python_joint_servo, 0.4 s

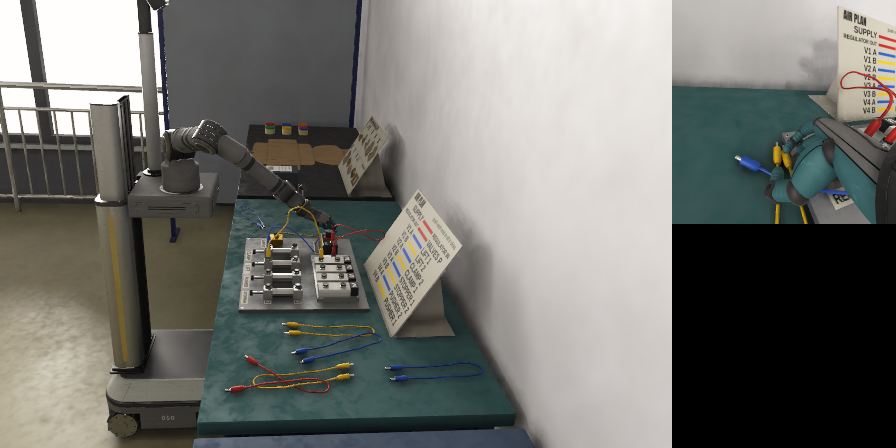R joints 65 66 50 103 25 -18 -31, 580 -123 36, 36 45 -82, 79 -62 0, 13, tips 14 22 90, 15 57 92, 5 36 62. Torso joints 594. Base. Camera 387 -1957 832, 11 92 -39, 99 -10 6
arm.servo_j([1.128, 1.159, 0.876, 1.803, 0.443, -0.306, -0.536])
arm.gripper.move(0.013)
arm.move_thumb(0.014, 0.022, 0.090)
arm.move_index(0.015, 0.057, 0.092)
arm.move_middle(0.005, 0.036, 0.062)
torso.move(0.594)
base.move(0.000, 0.000, 0.000)

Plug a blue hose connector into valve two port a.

arm.servo_j([1.021, 1.135, 0.816, 1.770, 0.511, -0.334, -0.545])
arm.move_thumb(0.014, 0.021, 0.090)
arm.move_index(0.014, 0.058, 0.091)
